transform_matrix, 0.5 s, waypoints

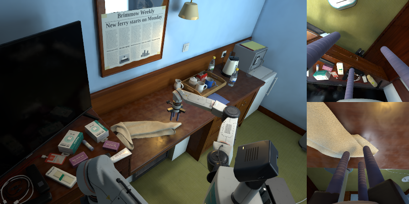R 270 -794 88, 0 1 -100, 7 -100 -1, 42. L 574 147 481, 0 0 -100, 0 100 0, 116. Camera 453 425 1205, 0 -78 -62, -99 -7 9
right matrix: 0.998 0.070 -0.004 0.270 0.070 -0.998 0.005 -0.794 -0.004 -0.005 -1.000 0.088; gripper: 0.042
left matrix: -1.000 0.000 -0.001 0.574 0.000 1.000 0.001 0.147 0.001 0.001 -1.000 0.481; gripper: 0.116

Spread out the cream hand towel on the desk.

right matrix: 0.983 0.185 -0.007 0.231 0.185 -0.983 0.002 -0.834 -0.007 -0.004 -1.000 0.056
left matrix: -1.000 0.000 -0.002 0.574 0.000 1.000 0.002 0.147 0.002 0.002 -1.000 0.481
